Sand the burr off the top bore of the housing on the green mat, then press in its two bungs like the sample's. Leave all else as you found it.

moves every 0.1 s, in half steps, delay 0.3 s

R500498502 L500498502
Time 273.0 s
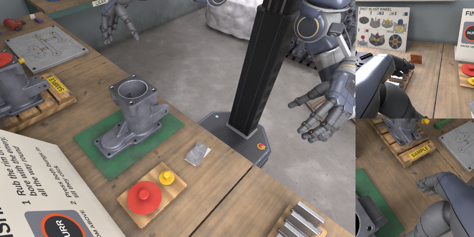C548 R456585411515594469407524529096t515488623i521606624m504606625r487607622l472604602e466569487 L573597338437577496520521596096t515512623i521394624m504394625r487393622l472396602e645632384

hold
Li501500500r500511501l500502501
R502500502 Li502500500m501500500r500542494l502524507
Li502500500m502500500r502563467l506554496
Lr503548448l507560467
Ll504536455
Ll501509467
Ll500499488
Lt500499500i500502501m500501500r500500495l501499494
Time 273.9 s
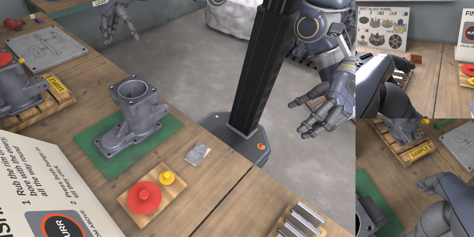C548 R456585411515594469407524529096t515488623i521606624m504606625r487607622l472604602e466569486 L573597338437577496520521596096t515512623i523395624m506394625r489458588l478453595e645632384

R499498514e499494512 L484508505500502500500t500496501i500505501m500502500
R494498531e497486536 L457520509500506500500t500480504i500512503m500511501
R491498545e496484554 L431530515502508498500t500493501i501505500m500505500
R490500553e499482562 L415540518502510498500t500498500i501503500m500505500
R490500555e503478562 L411546519502510498500t500502499i500500499m500504500
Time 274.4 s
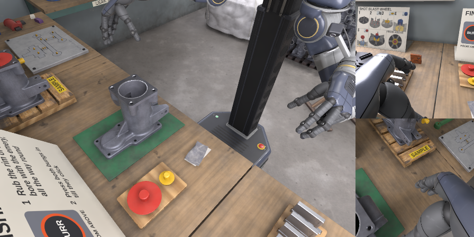C548 R456585412515594469407524529096t515488623i521606624m504606625r487607622l472604602e466569488 L572598338437577496521521595096t515511623i523397625m506395625r490460567l479461560e645632384

R490496557e504486560 L413550517502510498500t500498499i500504499m500505499
R492496557e504498554 L419556512502510498500t500491500i500510500m500511500
R492496555 L425564510502512498500t500496500i500502500m500503500
R492498555 L434572509502512498500t501483500i499508501m500509500r500499498l500499498
R492500555 L446582508502510498500t500495500i500506500m501506500r500499500l500499500
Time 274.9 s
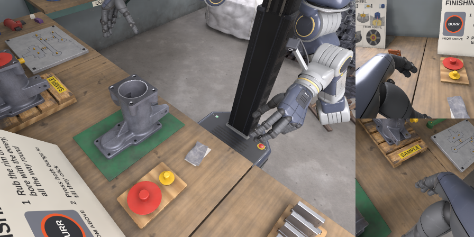C548 R453585425515594469407524529096t515488623i521606624m504606625r487607622l472604602e466564504 L550610342439579504530519593080t515501625i524406626m506405625r490460566l479461559e635636383

R491498547 L460578507502508500500t500492500i500509500m501511500r500500501l500500501e487526539
R493498539 L472564504500508500500t499499499i500508499m500505500
R498498524 L484540499500504500500i500504500m500505500
Lt500498500i500503500
R502498502 L502502500t501491499i500505499m500506499r500500498l500500499
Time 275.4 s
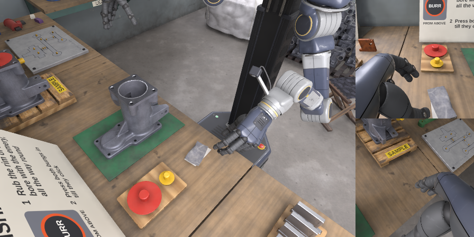C548 R450585439515594468407524529096t515488623i521606624m504606625r487607622l472604602e468567517 L532630345441580512540516590055t515488625i524417626m507418625r490460566l479461559e628643391

Lt501480497i499510498m500510497r500500497l500500497
Lt500501500i500499500m500499500r499500500l500500501
Lr500500501l500500501
hold
L502498502
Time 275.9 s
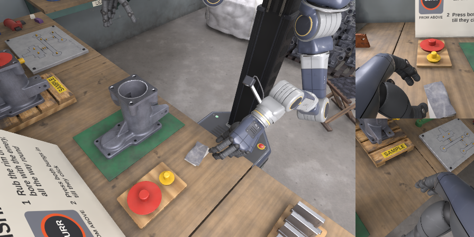C548 R450585443515594469407524529096t515488623i521606624m504606625r487607622l472604602e468568519 L530636345441580513542516589034t516476623i523427625m506428624r490460565l479461558e627644394

L504496502t500501500
R504498502
hold
hold
L484512505t500499500i500501500m500501500
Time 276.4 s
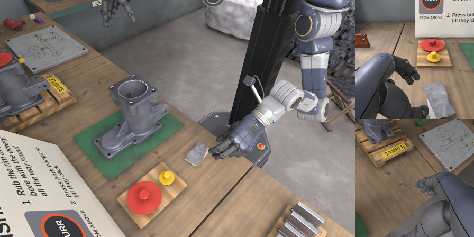C548 R450585443515594469407524529096t515488623i521606624m504606625r487607622l472604602e468567519 L530635345441580513542516589046t515484624i523423625m507423625r490460566l479461559e628644394

L467524511i501500500m499500500
L455532515t500494500i500503500m500503500
L451536516t500498500i500502500m500502500
L459534513t500494499i499503499m500503499
L473532508t500501500i500501500m500501500
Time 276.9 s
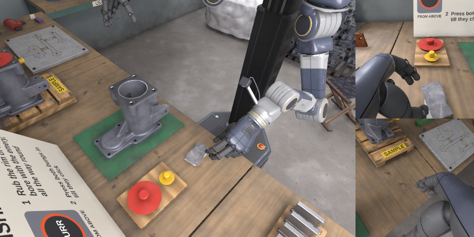C548 R450584443515594469407524529096t515488623i521606624m504606625r487607622l472604602e468567519 L527638346441580513542516589045t515483624i524423625m506423625r490460566l479461559e626645394

L488524505
L498516502m500499501
L502510500
L502508500e504498500
hold
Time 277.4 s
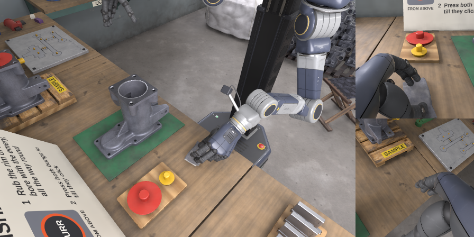C548 R450585443515594469407524529096t515488623i521606624m504606625r487607622l472604602e468567519 L517647348442580514542516589039t515480624i524426625m506426625r490460566l479461559e622646396

Lt497501500
L500506502
Lt498496500i500505500m500506500
hold
Li500505500m500506499
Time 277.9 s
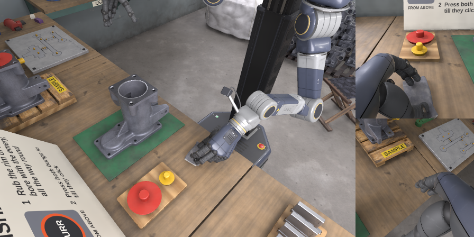C548 R450584443515594469407524529096t515488623i521606624m504606625r487607622l472604602e468567519 L517648348441580513542516590039t517480624i524426625m506425626r490460566l479461559e623646396

Lt497497500i500505500m500506499
Li500505500m500505500
Lt497497500i500505500m500504500
Lt497497500i500505500m500505500
R502498500 Lt498497500i500505500m500505500
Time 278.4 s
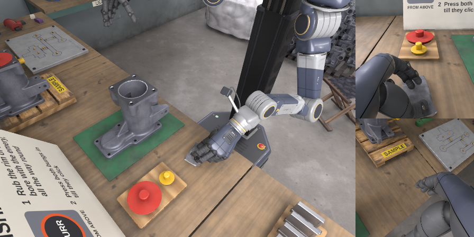C548 R450585443515594469407524529096t515488623i521606624m504606625r487607622l472604602e468567519 L517648348441580514542516589027t518475624i524434625m506434625r490460566l479461559e622646396

Lt498496500i500505500m500505500
Lt498496500i500505500m500505500
Lt498496500i500505500m500506500
Lt499496500i500506500m500506500
L502502502t499496500i500506500m499507499
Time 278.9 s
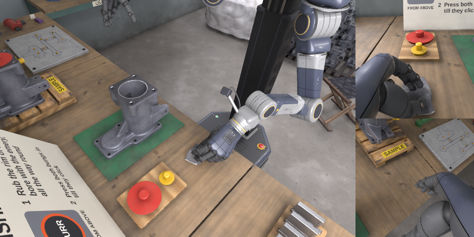C548 R450584443515594469407524529096t515488623i521606624m504606625r487607622l472604602e468567519 L517648348441580513542516589016t516471624i524442626m507439626r490460566l479461559e622646396

L502496502t500495500i500506499m499507499
L502486502t500495500i500506498m499507499
L502470502t500495500m500506500
L502458502t500494500m500506500
L502452500t500493499
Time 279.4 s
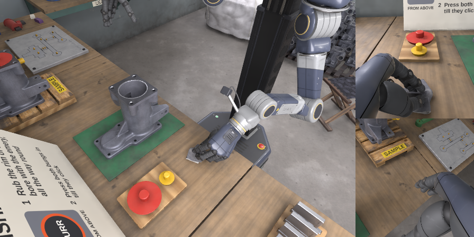C548 R450584443515594469407524529096t515488623i521606624m504606625r487607622l472604602e468567519 L517647348441580513542516590001t515465625i524450625m506447626r490460566l479461559e622646396

L500460500i499500500m500503498
Lt501487496i498502499m499508496r500500499
Lt501479493i497506498m498511494r500500497l501500497
Lt502474489i497510496m498514492
Lr500500497
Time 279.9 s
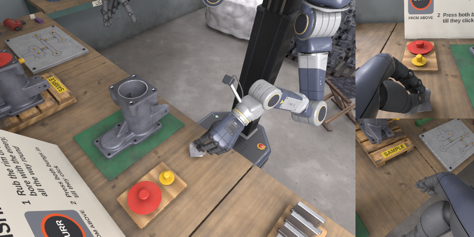C548 R450584443515594469407524529096t515488623i521606624m504606625r487607622l472604602e468567519 L517637348441580513542516590000t515463626i524451625m507449627r490460566l479461559e621643389

Lr500500497l501500498
Lt501479491l501500498
Lm498515492r500500497l500500498
L502500500l500500498
Lr500499497l500500498
Lt500478491l500499498
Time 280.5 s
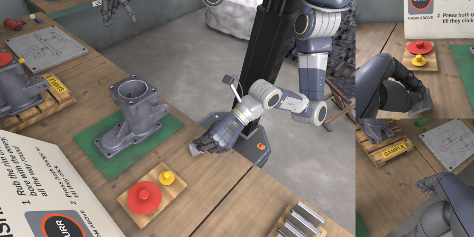C548 R450584443515594469407524529096t515488623i521606624m504606625r487607622l472604602e468567519 L517637348441580513542516590000t517459624i525453625m507449627r491460560l479461555e621643389

hold
L502494502r499499499l500499499
L498466504l500499499e496484468
L492436505r499499499e486468443
L483418509502500500500r500498499l500499499e471454428
L473412516504502498500e458444423
L462414525504506498500e444434424
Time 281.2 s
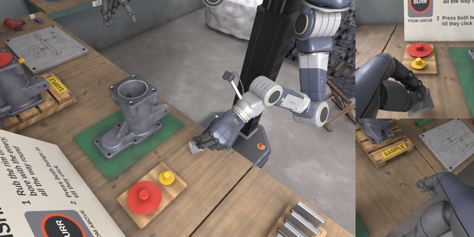C548 R450584443515594469407524529096t515488623i521606624m504606625r487607622l472604602e468567519 L517633349441580513542516589000t517459625i525453625m507449627r490459557l478459551e621642386

L450418530506510496500
L443422536508512495500
L437426541510512495500
L435430541510512495500
L435432537510512495500
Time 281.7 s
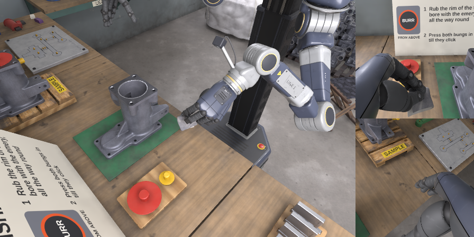C548 R450584443515594469407524529096t515488623i521606624m504606625r487607622l472604602e468567519 L506610354445581520547511588000t517459625i525453625m507449627r490457556l478458551e608626366

L446442530508510497500e437436489
L462458523506506498500
L483478511
hold
L504498500
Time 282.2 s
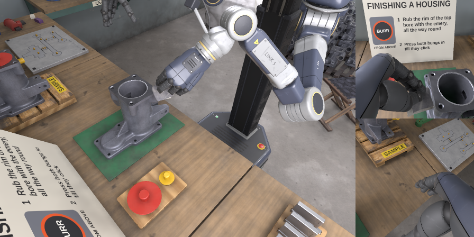C548 R450585443515594469407524529096t515488623i521606624m504606625r487607622l472604602e468567519 L489593364451581532556501583000t517459625i525453625m507449627r490457556l478458551e587606358

hold
hold
L483512519
L465524539
L455532547
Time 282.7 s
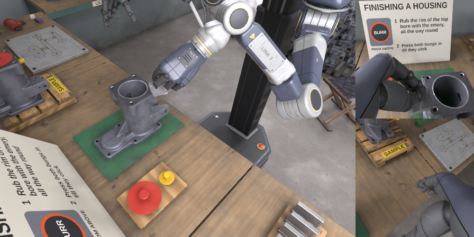C548 R450584443515594469407524529096t515488623i521606624m504606625r487607622l472604602e468567519 L488591365451581533556500583000t517459625i525453625m507449627r490457556l478458551e584603358

L459532545
L478532528e491512511
L497530508
L504524496
L501516490
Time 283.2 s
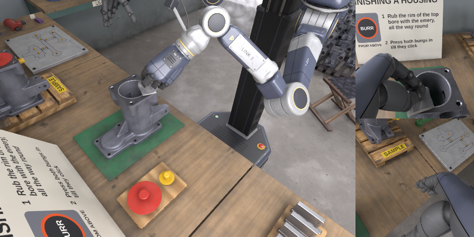C548 R450585443515594469408524529096t515488623i521606624m504606625r487607622l472604602e468567519 L478598375452581533557500583000t517459625i525453625m507449627r490457556l478458551e578606363

L488508475
L475504458
L463504459t500477490
L454502469
L451502486500500500500
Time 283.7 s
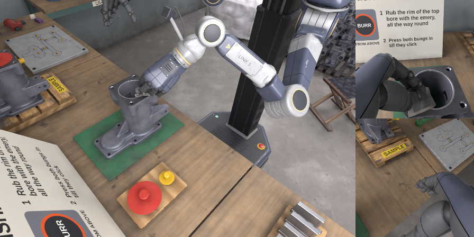C548 R450584443515594469407524529096t515488623i521606624m504606625r487607622l472604602e468567519 L475602372451581533556501583000t517459625i525453625m507449627r490457556l478458551e579608363

L450504500
L451506516e463476517
L456506529
L469506542
L482506555
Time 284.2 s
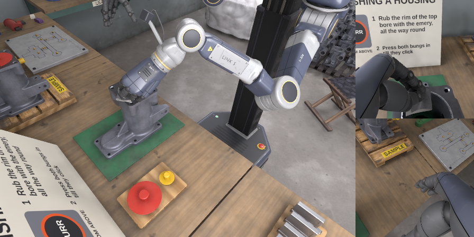C548 R450584443515594469407524529096t515488623i521606624m504606625r487607622l472604602e468567519 L462602368451581534557500582000t517459625i525453625m507450627r490457556l478458551e571603366

L499506560
L512508559
L528508552
L541508543e514516495
L552508528
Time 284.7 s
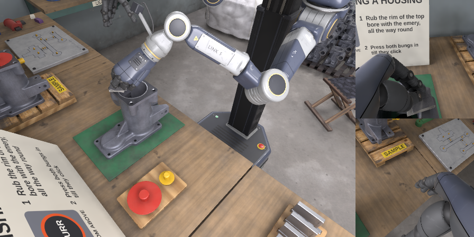C548 R450585443515594469407524529096t515488623i521606624m504606625r487607622l472604602e468567519 L457602381451581533557501582000t517459625i525453625m507450627r490457556l478458551e564600370

L559508514
L560508496
L557508480
L547508464
L537508453e539510479
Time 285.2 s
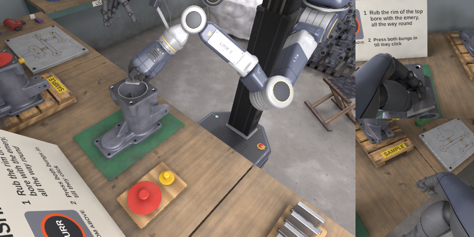C548 R450584443515594469407524529096t515488623i521606624m504606625r487607622l472604602e468567519 L468602389450580533556501583000t517459625i525453625m507450627r490457556l478458551e569605369

L522506446
L510504445
L492504446
L478504449
L463502459
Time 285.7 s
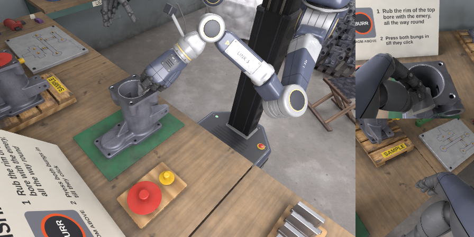C548 R450585443515594469407524529096t515488623i521606624m504606625r487607622l472604602e468567519 L477603377451580533557501582000t517459625i525453625m507449627r490457556l478458551e578609364

L454502469
L449502486
L448502500
L451504516e463476517
L458506529
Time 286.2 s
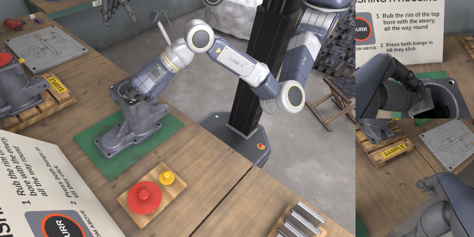C548 R450584443515594469407524529096t515488623i521606624m504606625r487607622l472604602e468567519 L468602368451581534557500582000t517459625i525453625m507450627r490457556l478458551e575605364

L469508540
L482508554
L498508558
L512508557
L528508550
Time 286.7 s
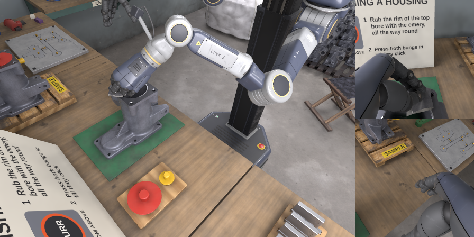C548 R450584443515594469407524529096t515488623i521606624m504606625r487607622l472604602e468567519 L456602374451581533557501582000t517459625i525453625m507450627r490457556l478458551e566600369

L543510541e516516493
L554510524
L559510510
L558510496
L555508484t500478491m498514492
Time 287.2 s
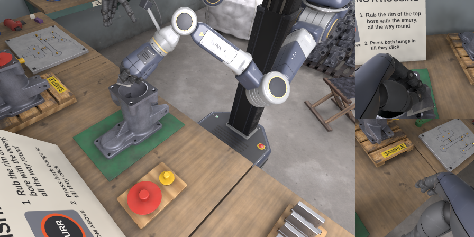C548 R450584443515594469408524529096t515488623i521606624m504606625r487607622l472604602e468567519 L462602387450580533556501583000t517459625i525453625m507450627r490457556l478458551e566603370

L548506472
L539506459
L524508450m499515492e531504484
L510508445
L494506444
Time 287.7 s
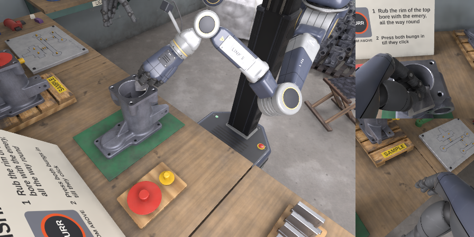C548 R450584443515594469408524529096t515488623i521606624m504606625r487607622l472604602e468567519 L475602383450580533556501583000t517458624i525453625m506449627r490457556l478458551e575608366

L478506446t501478490
L466504454
L457504465
L452504482
L450506496
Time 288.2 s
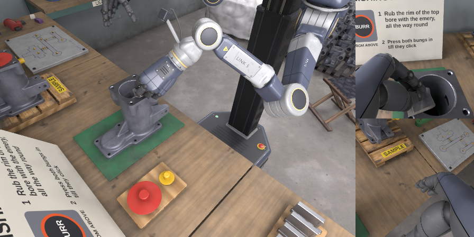C548 R450584443515594469408524529096t515488623i521606624m504606625r487607622l472604602e468567520 L473603370451580534557500582000t517459625i525453625m506450627r490457556l478458551e578607363

L451506516e463478517
L456506531e463480519
L465506543e467488520
L478506552
L496508558
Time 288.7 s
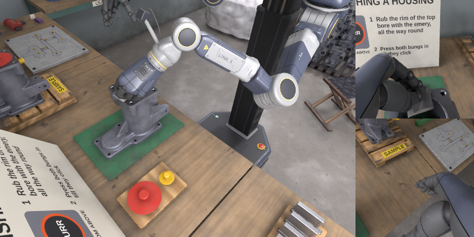C548 R450584443515594469407524529096t515488623i521606624m504606625r487607622l472604602e468567519 L460602369451581533557500582000t517459625i525453625m506451627r490457556l478458551e569601366

L514508559
L530508552
L541508543
L552508528
L557508514e529516484
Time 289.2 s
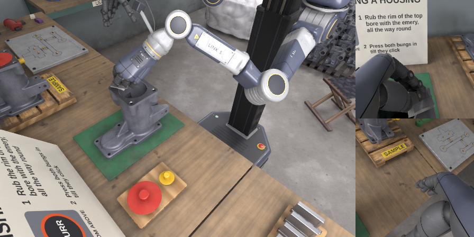C548 R450584443515594469407524529096t515488623i521606624m504606625r487607622l472604602e468567519 L458602383451581533557501583000t517459624i525453625m506450627r490457556l478458551e564601370

L558508498
L557510482
L550510466
L539506459t500481493i496507497m499512493
L524506452t500480492i496508497m499513493l500500501
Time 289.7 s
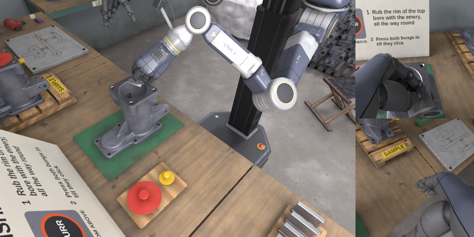C548 R450584443515594469407524529096t515488623i521606624m504606625r487607622l472604602e468567519 L471602387450580533556501583000t517459624i525453625m506450627r490457556l478458551e571606367

L512502447t500479491i496509496
L503484460t500478490i496511495m497514492
L504466476e497472488
L520460478l501500499e507474483
L540462469i494509496
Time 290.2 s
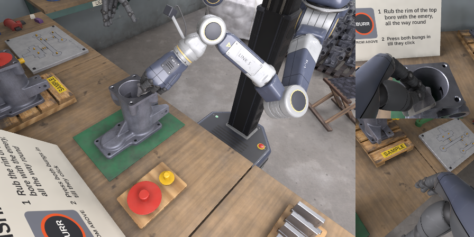C548 R450584443515594469408524529096t515488623i521606624m504606625r487607622l472604602e468567520 L477602375451581533557500582000t518459625i525452625m508449627r490457556l478458551e579609364

L549464464
L546466466i495510496
L529480480i497512495
hold
L502498502
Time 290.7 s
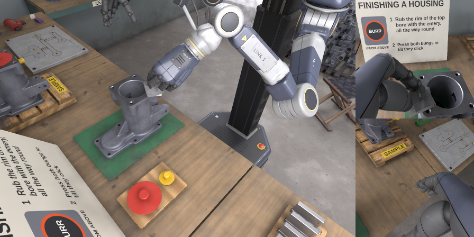C548 R450584443515594469407524529096t515488623i521606624m504606625r487607622l472604602e468567519 L485593367451581533556500583000t518459625i523451625m508449627r490457556l478458551e582604360

Li494509496
hold
L504500500
L512512495498498500500
L527534486498496500500i496511495
L540552477496494502500
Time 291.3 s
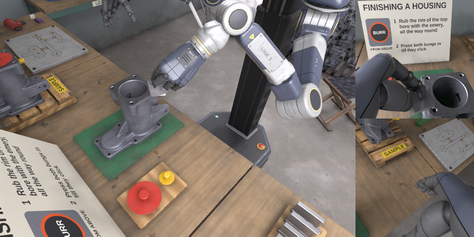C548 R450584443515594469407524529096t515488623i521606624m504606625r487607622l472604602e468567519 L487591365451581533557500582000t518459625i525451625m508449627r490457556l478458551e584603358

L552566470496492504500e565560509
L556572468494490504500e571564517
L556574468494490502500e570566529
L554572470496490502500e565564537
L554572468496490502500e564562545
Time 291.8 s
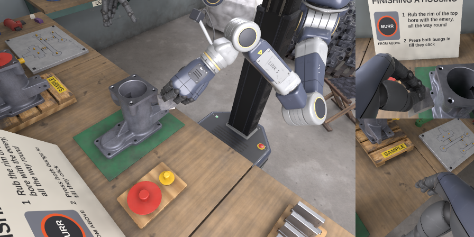C548 R450584443515594469408524529096t515488623i521606624m504606625r487607622l472604602e468567519 L495602361449581529553503585000t518459625i525451625m508449627r490457556l478458551e594613360

L550574468494492502500e560560552
L546576472494492502500
L540580477
L533586481498496500500
L523582486e529536562
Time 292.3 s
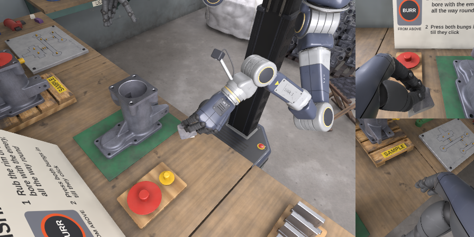C548 R450584443515594469407524529096t515488623i521606624m504606625r487607622l472604602e468567519 L509622351444581520545509589000t518459625i525451625m508449627r490457556l478458551e613631371

L515568491e520524547
L510548495e510516531
L506532500
L504516500t499482492i497507497m497510493r500500501l500500501
Lt497501498i500493501m499495498r500502503l501502502
